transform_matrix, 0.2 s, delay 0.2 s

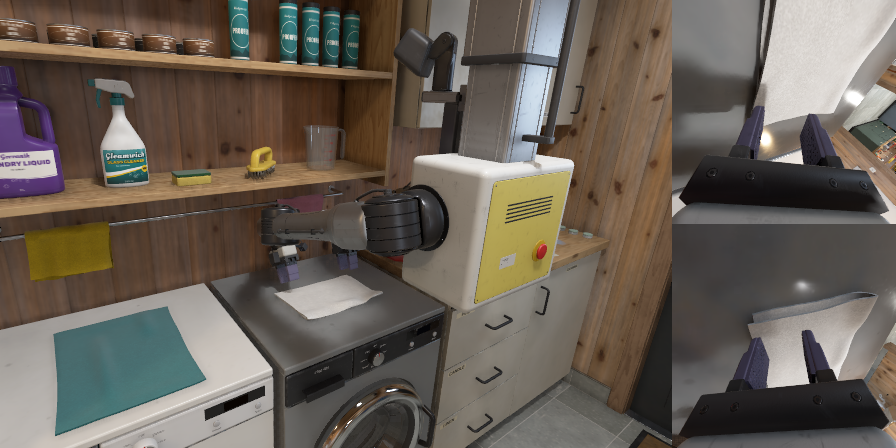R 581 -84 61, -34 -1 -94, -93 -11 34, 42. L 596 151 65, -49 -1 -87, -87 -11 48, 45. Base. Camera -472 722 653, 78 -55 -31, -57 -82 4
right matrix: 0.108 -0.935 -0.338 0.581 -0.994 -0.112 -0.010 -0.084 -0.029 0.337 -0.941 0.061; gripper: 0.042
left matrix: 0.101 -0.868 -0.486 0.596 -0.994 -0.109 -0.010 0.151 -0.044 0.484 -0.874 0.065; gripper: 0.045
base: 0.000 0.000 0.000

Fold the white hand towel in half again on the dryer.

right matrix: 0.492 -0.841 -0.225 0.505 -0.865 -0.501 -0.020 -0.088 -0.096 0.205 -0.974 0.080; gripper: 0.045
left matrix: 0.488 -0.803 -0.343 0.593 -0.864 -0.500 -0.061 0.114 -0.122 0.326 -0.937 0.081; gripper: 0.053
